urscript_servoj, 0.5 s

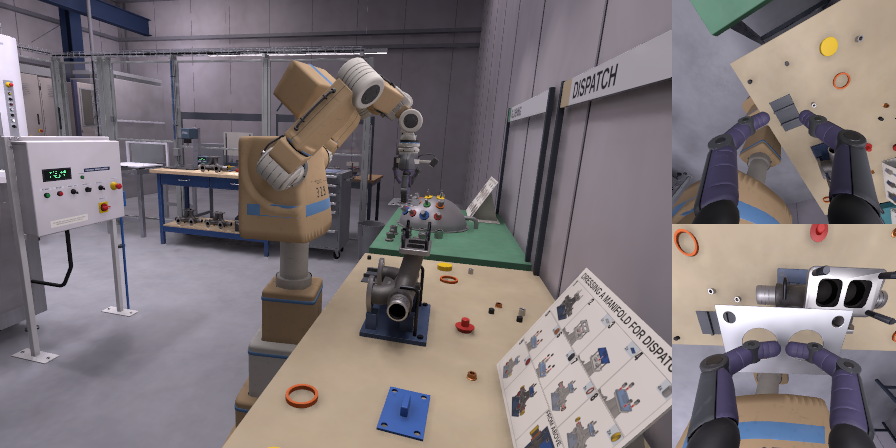R joints 140 5 -114 94 -68 47 -85, 361 -104 331, 0 0 -100, -13 -99 0, 4, tips 0 -11 130, 0 9 131. L joints 150 31 -133 98 -79 46 -68, 375 320 354, 0 0 -100, 86 -51 0, 34, tips 0 26 146, 0 -25 147. Torso joints 568. Base. Camera 313 -1305 523, -12 97 -22, 99 14 4
servoj([2.4408, 0.0957, -1.9977, 1.6421, -1.1819, 0.8274, -1.4828]) # right
rq_move(247) # right
set_thumb([0.000, -0.011, 0.130]) # right
set_index([0.000, 0.009, 0.131]) # right
servoj([2.6126, 0.5340, -2.3271, 1.7071, -1.3753, 0.8090, -1.1907]) # left
rq_move(187) # left
set_thumb([0.000, 0.026, 0.146]) # left
set_index([0.000, -0.025, 0.147]) # left
set_torso([0.568])
set_base([0.000, 0.000, 0.0000])

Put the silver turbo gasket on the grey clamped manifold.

servoj([2.4409, 0.2850, -2.1364, 1.6962, -1.1891, 0.7739, -1.6802]) # right
rq_move(255) # right
set_thumb([0.000, -0.004, 0.125]) # right
set_index([0.000, -0.002, 0.123]) # right
servoj([2.6131, 0.5350, -2.3272, 1.7082, -1.3754, 0.8087, -1.1906]) # left
rq_move(186) # left
set_base([0.000, 0.000, -0.0001])
